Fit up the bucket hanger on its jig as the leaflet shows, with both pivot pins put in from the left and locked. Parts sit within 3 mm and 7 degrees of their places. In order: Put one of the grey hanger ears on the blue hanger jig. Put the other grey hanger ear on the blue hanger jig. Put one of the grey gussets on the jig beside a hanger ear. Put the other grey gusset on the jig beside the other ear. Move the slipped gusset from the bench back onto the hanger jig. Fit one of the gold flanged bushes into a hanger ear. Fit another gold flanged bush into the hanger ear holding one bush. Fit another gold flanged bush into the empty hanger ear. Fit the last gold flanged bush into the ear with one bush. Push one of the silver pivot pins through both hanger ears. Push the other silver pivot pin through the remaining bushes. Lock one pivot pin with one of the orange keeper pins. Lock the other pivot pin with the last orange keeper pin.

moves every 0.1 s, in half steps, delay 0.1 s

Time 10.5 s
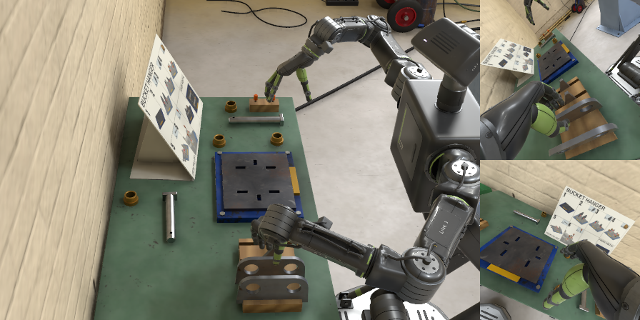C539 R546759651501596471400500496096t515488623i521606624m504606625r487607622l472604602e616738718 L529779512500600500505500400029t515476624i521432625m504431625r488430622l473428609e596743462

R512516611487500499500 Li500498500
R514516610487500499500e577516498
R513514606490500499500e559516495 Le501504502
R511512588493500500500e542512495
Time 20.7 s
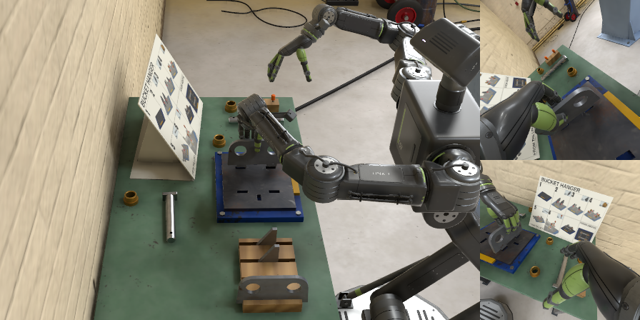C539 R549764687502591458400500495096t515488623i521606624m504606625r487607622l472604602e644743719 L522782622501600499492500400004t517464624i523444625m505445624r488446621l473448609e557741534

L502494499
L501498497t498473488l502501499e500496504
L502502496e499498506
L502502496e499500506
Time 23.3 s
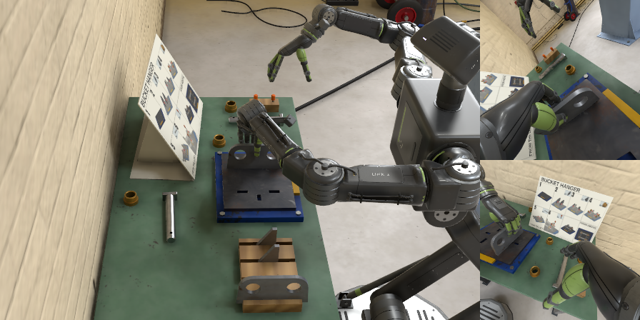C539 R549764687502591458400500495096t515488623i521606624m504606625r487607622l472604602e644743719 L523787622501600499492500400004t516464624i520444625m505445624r488446622l473446608e557743534

Li500515494
hold
L501498497t499483494i501509497m500505498r500502499
Lt500497499i500502499m500501499r500501500
Lt500502500i500498500m500498500r500498500l500498500
Lt500503500i499496500m500496500r500496500l500496500
Lt499508500i500492500m500492500r500486501l500489500
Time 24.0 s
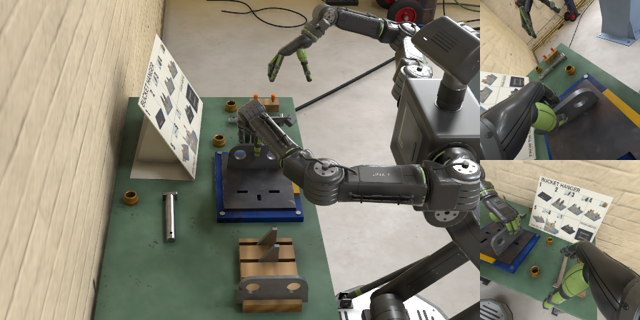C539 R550764687502591458400500495096t515488623i521606624m504606625r487607622l472604602e644743719 L523787622501600500492500400007t516465624i519443625m505444624r488446622l473446608e557744534

Lt499509500i501490500m500490501r500490499l499490501
Lt500506500i502493500r500491499l500491501
Lt500502500m499496501l500494500
hold
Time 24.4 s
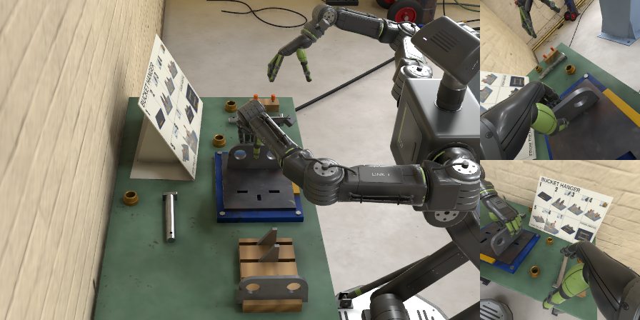C539 R549764687502591458400500495096t515488623i521606624m504606625r487607622l472604602e644743719 L522787622501600500492500400025t515474624i519433625m505434625r488434621l472434609e557743534

hold
Li501500500l500499500
hold
hold
L502476499t500502500i500498500m500498500r499498500l500498500
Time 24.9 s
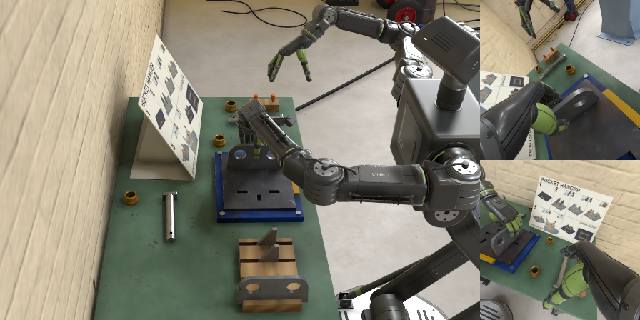C539 R549764687502591458400500495096t515488623i521606624m504606625r487607622l472604602e644743719 L522787622501600499492500400026t515474624i521433625m504433625r488432621l472431609e557744534

L501452494
L502436477500498500500
L504436455501498502500
L505450426500498504500e503474431
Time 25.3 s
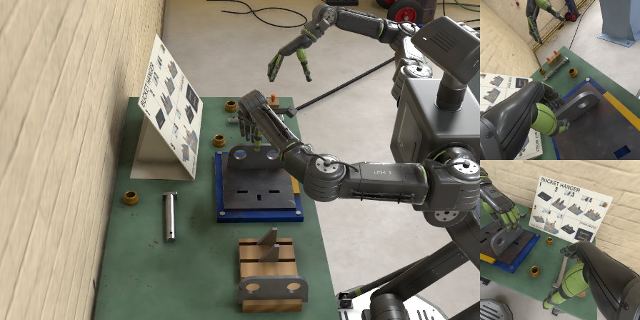C539 R549764687502591458400500495096t515488623i521606624m504606625r487607622l472604602e644743719 L522776619500600500493500400030t515476624i521431625m504431625r487430621l472429609e557740532

L507472403499498506500e509484411
L507482396500498504500e514494408
L508486397500498504500e521500408
L508486397500498507500e526500412
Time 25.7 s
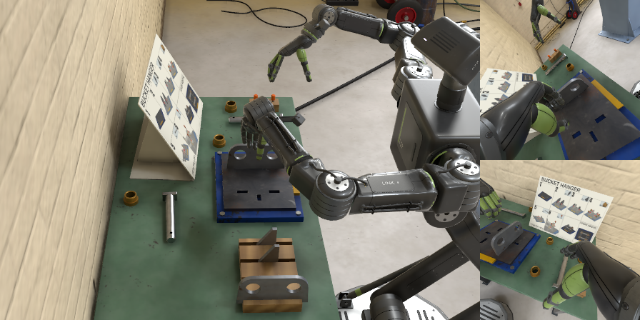C539 R549764687502591458400500495096t515488623i521606624m504606625r487607622l472604602e644743719 L523771598496600500494500400030t515476624i521431625m504431625r487430621l472429609e559736513

L509492396500498507500e534502412
L509496396500496504500
L507494396500496504500
L506498394499498506500
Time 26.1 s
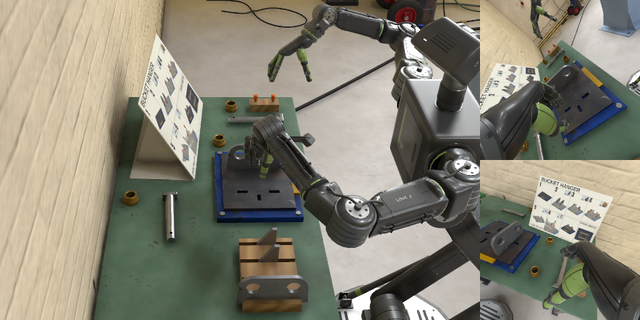C539 R550764687502591458400500495096t515488623i521606624m504606625r487607622l472604602e644743719 L524769576491600500497500400030t515476624i521431625m504431625r487430621l472429609e566737493

L507500396499498506500
L507498396500498504500e550506437
L507498396500498504500e557504437
L507500396499498506500e557502444
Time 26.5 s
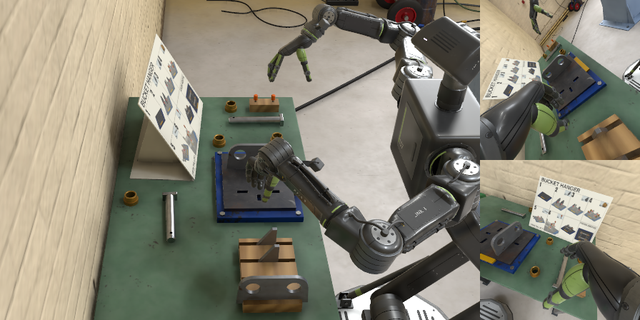C539 R549764687502591458400500495096t515488623i521606624m504606625r487607622l472604602e644743719 L525769553486599500499500400030t515476624i521431625m504431625r487430621l472429609e577739478

L508502395499496506500
L507502396500496507500
L507508396500498507500
L508514397499498506500
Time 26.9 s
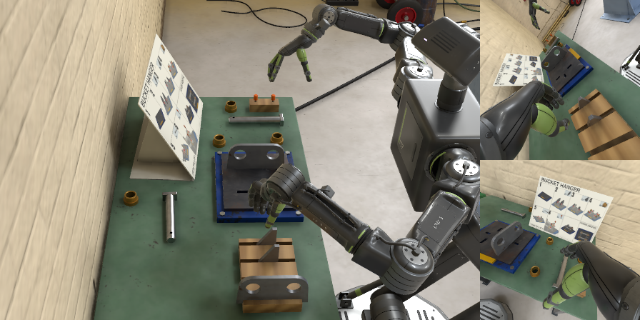C539 R550764687502591458400500495096t515488623i521606624m504606625r487607622l472604602e644743719 L526770530481598500501500400030t515476624i521431625m504431625r487430621l472429609e590741466

L506518399499498506500
L506524399499496506500e555504471
L507524403500496504500e551502476
L505520416500498504500e537500483
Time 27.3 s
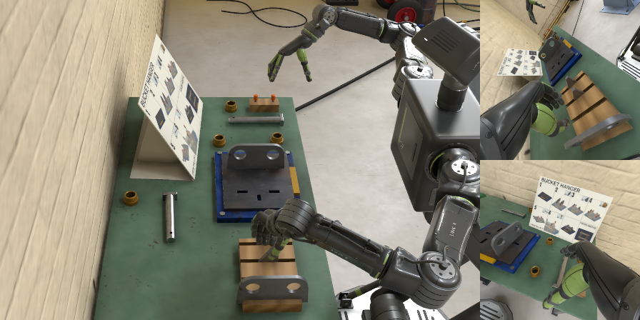C539 R550764687502591458400500495096t515488623i521606624m504606625r487607622l472604602e644743719 L527775508477597499503500400030t515476624i521431625m504431625r487430621l472429609e603743459

L504516436499500503500
L503508465
L501502490498498501500
hold
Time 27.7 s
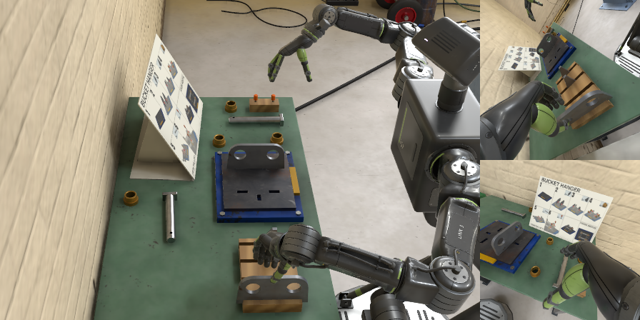C539 R550764687502591458400500495096t515488623i521606624m504606625r487607622l472604602e644743719 L528778496475597500504501400030t515476624i521431625m504431625r487430621l472429609e609743457

L501498502500500500500
hold
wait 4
L498500501
hold
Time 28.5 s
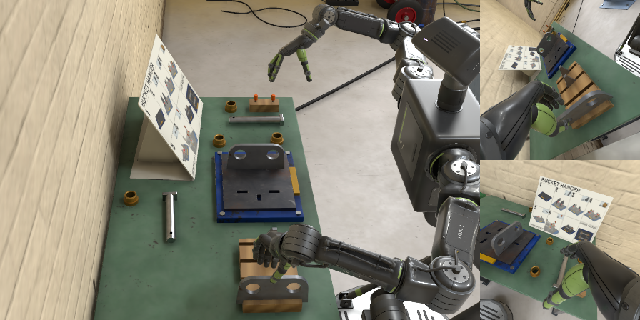C539 R550764687502591458400500495096t515488623i521606624m504606625r487607622l472604602e644743719 L527778497475597499504500400030t515476624i521431625m504431625r487430621l472429609e609743457

hold
hold
L507508503500502500500
L510516505498504501500
L509528503
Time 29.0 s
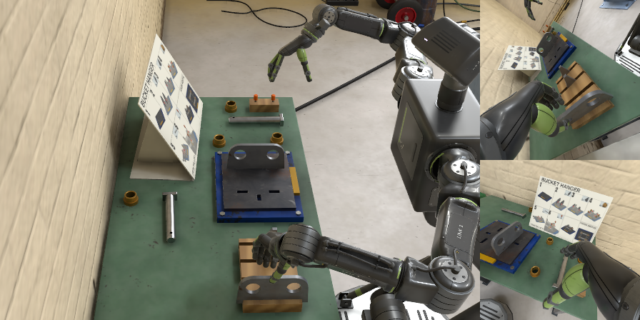C539 R550764687502591458400500495096t515488623i521606624m504606625r487607622l472604602e644743719 L527779497475597499503500400030t515476624i521431625m504431625r487430621l472429609e609743457

L506536501
L503540501
L502536499
L502526499
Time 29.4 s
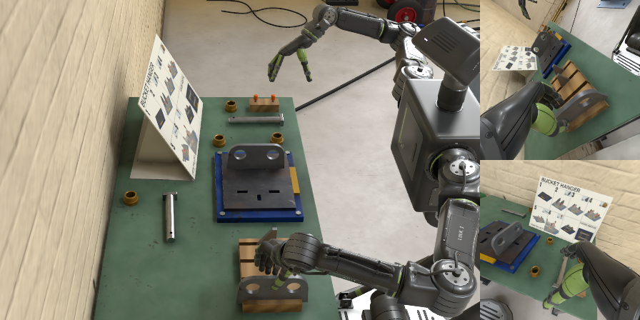C539 R550764687502591458400500495096t515488623i521606624m504606625r487607622l472604602e644743719 L529786498474597499502500400030t515476624i521431625m504431625r487430621l472429609e610745456

L502516499
L502508499
hold
L500498500
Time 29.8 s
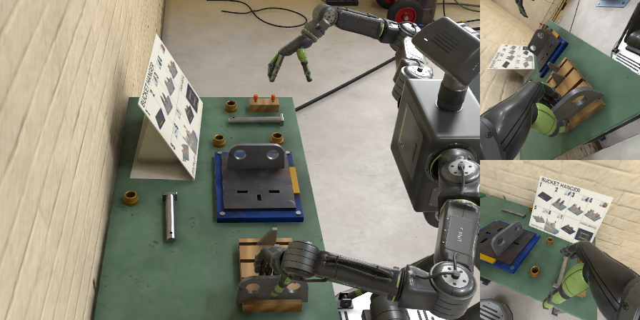C539 R550764687502591458400500495096t515488623i521606624m504606625r487607622l472604602e644743719 L529790498474597499502500400030t515476624i521431625m504431625r487430621l472429609e611746456

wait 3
Lt500494500i500504500m500505500r500505500l500505500
hold
Lm500506500r500505500l500505500
Lt500496500i500504500m500506500r500505500l500505500
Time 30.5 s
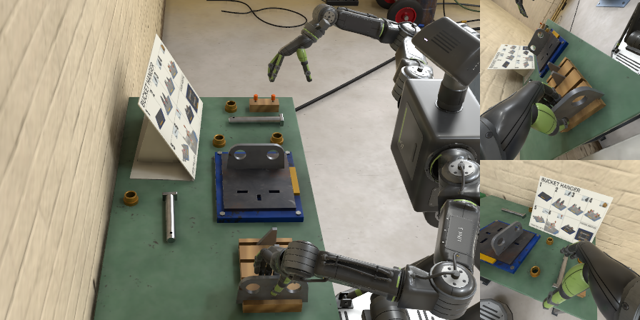C539 R550764687502591458400500495096t515488623i521606624m504606625r487607622l472604602e644743719 L529790498474597499502500400022t515472624i521434625m504435626r487433621l472432609e610746456

Lt500496500m500506500r500505500l500505500
Lt500496500i500504500m500506500r500505500l501505500
Lt500496500i500504500m500506500r500505500l501505500
Lt500496500i500504500m500501499r500505500l500504500
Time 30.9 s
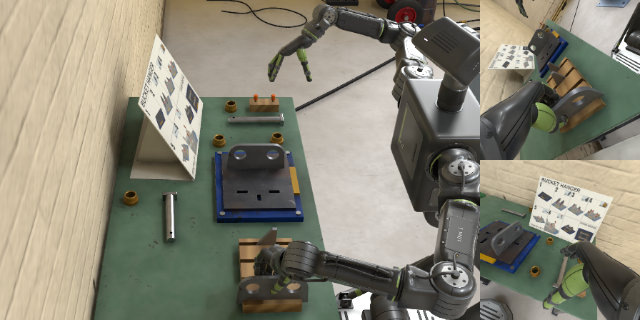C539 R550764687502591458400500495096t515488623i521606624m504606625r487607622l472604602e644743719 L529790498474597499502500400012t515467624i521438625m504441626r487439621l472438609e610746456

Lt500500499i500504500r500505500l500504500
Lt500500499i500504500r500505500l500504500
Lt500501500i500504500r501500500l500504500
Li500505500l500503500
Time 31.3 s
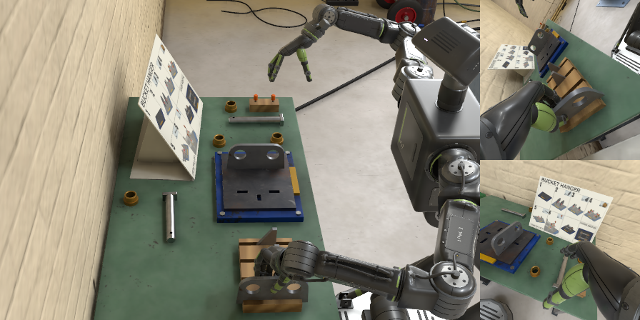C539 R550764687502591458400500495096t515488623i521606624m504606625r487607622l472604602e644743719 L529790498474597499502500400009t515466624i521442625m504442625r487444622l472444609e610746456

Lt500496499i500502499r501502499l500501500
Lt501484495i499507497m501503499
Lt503474489i499512494m501506497r500503499l501501500
Lt503472488i499515494m500507497r500504498l501502499
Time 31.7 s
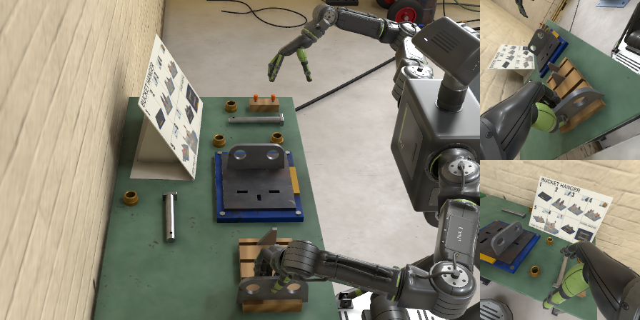C539 R550764687502591458400500495096t515488623i521606624m504606625r487607622l472604602e644743719 L529790498474597499502500400007t515465624i521444625m504443625r488444622l472445609e610746456

Li499515493m500507497r500505498
hold
hold
L502484499
L501470502
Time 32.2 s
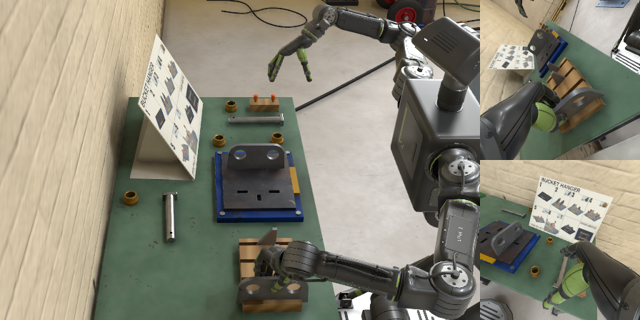C539 R550764687502591458400500495096t515488623i521606624m504606625r487607622l472604602e644743719 L529790498474597499502499400004t515464624i520445625m504444624r487445621l472446609e610746456

L499446513501500502500
L498430530
L499418558501502502500i500514495m500505498l499501500
L501420583500502500500
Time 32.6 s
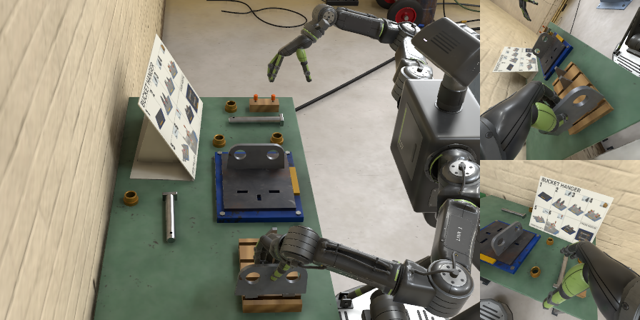C539 R549764686502591458400500495096t515488623i521606624m504606625r487607622l472604602e644743719 L528781501474597499502500400004t516464624i520444625m504445624r487447621l473446608e609745457

L498430594498502501500i499517493l500500501e454476518
L497444595498504501500
L497454599500504500500
L499466603500504500500t499475489i499518492m501506497l500501499
